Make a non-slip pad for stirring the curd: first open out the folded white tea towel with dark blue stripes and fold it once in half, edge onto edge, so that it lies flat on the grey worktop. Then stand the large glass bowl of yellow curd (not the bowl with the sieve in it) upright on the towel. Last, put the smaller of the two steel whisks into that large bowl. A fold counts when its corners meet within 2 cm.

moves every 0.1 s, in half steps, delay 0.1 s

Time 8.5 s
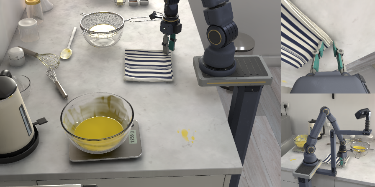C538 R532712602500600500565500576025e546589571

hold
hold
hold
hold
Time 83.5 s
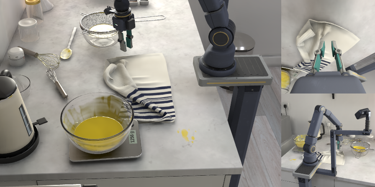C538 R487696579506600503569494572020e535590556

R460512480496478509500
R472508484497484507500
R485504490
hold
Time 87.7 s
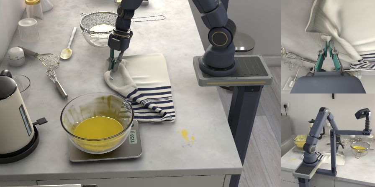C538 R476712566477596481591514462003e527596561

hold
hold
hold
hold
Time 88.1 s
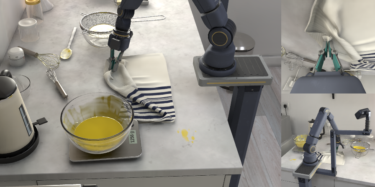C538 R476712566477596481591514462003e527596561

hold
R502478499501500502500
R504456500499498503500
R509446504500494504500
R513442506501492509500
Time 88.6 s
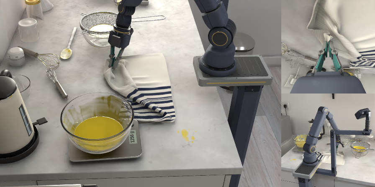C538 R476707566476595481591516463003e531593560

R519438507501490513500
R522440510502488515500
R531444512503486517500
R539450514501484518500
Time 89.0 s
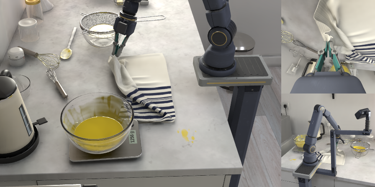C538 R480694568469593481592524470003e544586557

R544458515502482520500
R547468516504482521500
R544476515501486518500
R535482512501488513500
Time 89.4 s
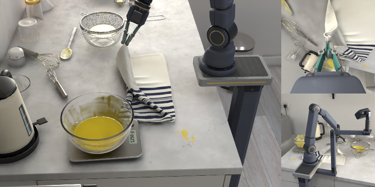C538 R490684571458588478590539482003e558582554

R519490507502492508500
hold
hold
hold
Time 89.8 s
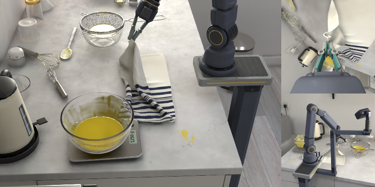C538 R495682573453585476588545488003e562581552

hold
hold
hold
hold
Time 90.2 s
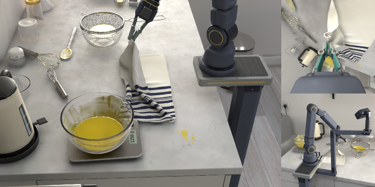C538 R494682573453585476588545488003e562581552

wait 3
R525498506500496500500
R549498515500492500500
R559498520502490499500
R565502522502488496500
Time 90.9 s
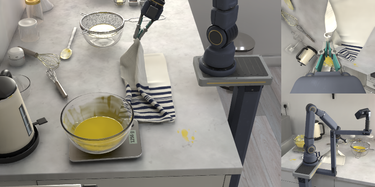C538 R503681576454585475589545492003e565581551

R562512525502488496500
R557526529501490497500
R554532531501490497500
R550534533502490496500
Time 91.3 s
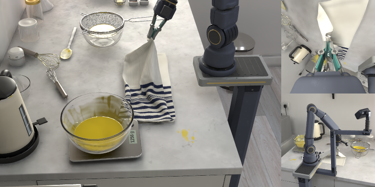C538 R514685581457586472590544498003e565581552

R546538533502490496500
R541542533503488498500e465514547
R537544534503488498500e459518548
R533546531502490496500e463520551
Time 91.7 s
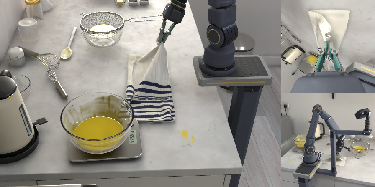C538 R524693588461587470590543507003e560583562

R525542527503492498500e467522546
R520538521502494499500e467522539
R516534518502494499500
R512528516
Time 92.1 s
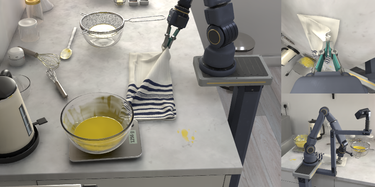C538 R530703594464588468590542512003e552588572

R508516509502498499500
hold
hold
R500500500
hold
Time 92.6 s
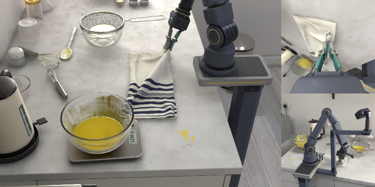C538 R531706596464588469590541514003e550590577

hold
R506504510501502497500e488506503
R512506521e479510508
R514510519501502497500
R512514516501504497500
R510516513502504496500
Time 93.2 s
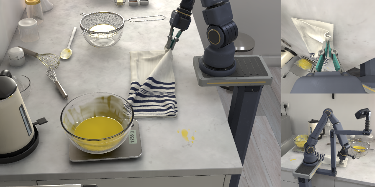C538 R533707599465589469591540513003e547592578

R508516509
R505510504501502497500
hold
hold
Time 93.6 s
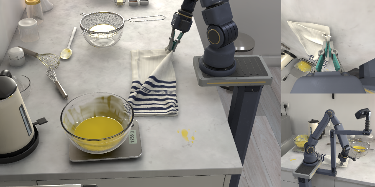C538 R535710601466590471592538511003e546594581

hold
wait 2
R491488501500500496500
R480474502501500490500
R476470503502502487500
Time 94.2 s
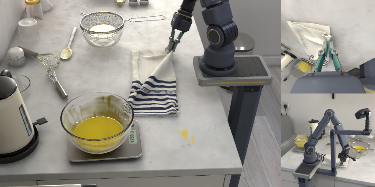C538 R534709601468590471593536510003e545593580

R474474504501502486500
R473480509501502483500
R475490513502502480500
R485510514501502483500
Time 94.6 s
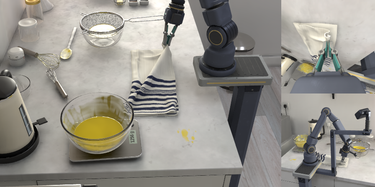C538 R529703602478593472596526509003e543591572

R497526511501502486500
R506528506502502492500
R510524501502502496500
R511520498
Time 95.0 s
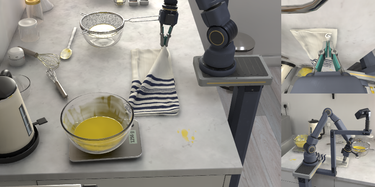C538 R527707604488596473599515508003e537594573

R509516499
R504510500
hold
hold
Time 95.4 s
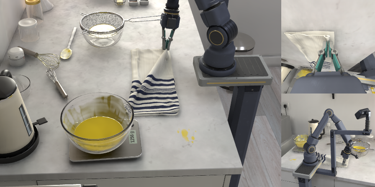C538 R529711604488596474599515508003e536595575

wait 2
R500500500499500498500
R500500500499500498514
R503500501500500500513
hold
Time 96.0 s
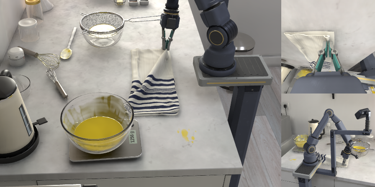C538 R529711604488596473599514507003e536596575

R503500501
R504500500
R504500500
R504500500
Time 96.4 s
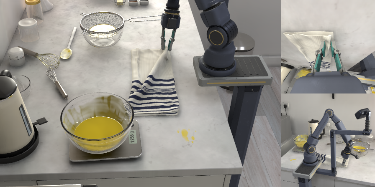C538 R530711604488596473599514508016e536595576

R507490500
R509476499
R504460495
R497448488
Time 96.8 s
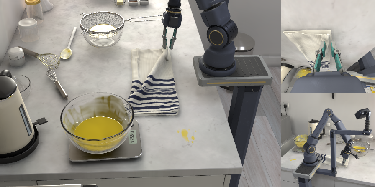C538 R531708604488596474599514507016e538594574

R477452470504500500500
R455468448509500499500
R452480445508500498500
R461486456504500500500
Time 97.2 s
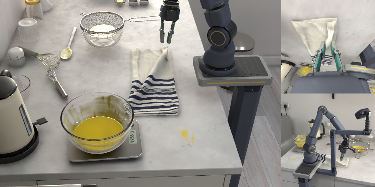C538 R526698597488597477599514508016e544587563

R477490474
hold
hold
hold
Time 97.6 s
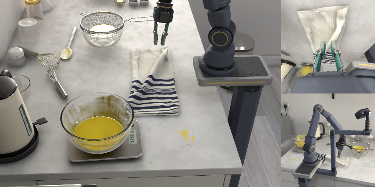C538 R521696591489597479599513508016e547585557

R488496479504502500500
R474492453509502499500
R463488431511500498500
R459486417511502498500
